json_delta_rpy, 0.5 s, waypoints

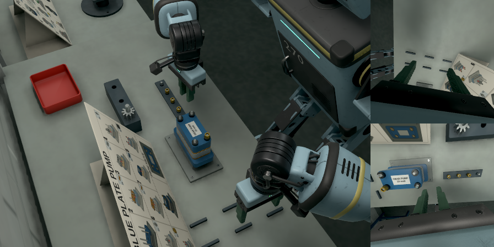R 454 -73 169, 0 0 -100, 17 -99 0, 22. L 473 324 197, -1 0 -100, 100 1 0, 78. Base. Camera 775 598 992, -26 -55 -79, -90 44 -1

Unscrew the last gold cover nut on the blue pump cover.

{"right": {"position": {"x": 1.6, "y": 124.5, "z": 8.2}, "rotation": {"roll": -0.2, "pitch": -0.2, "yaw": -45.5}}, "left": {"position": {"x": -0.2, "y": -0.1, "z": 0.3}, "rotation": {"roll": -0.1, "pitch": 0.0, "yaw": 0.0}}}
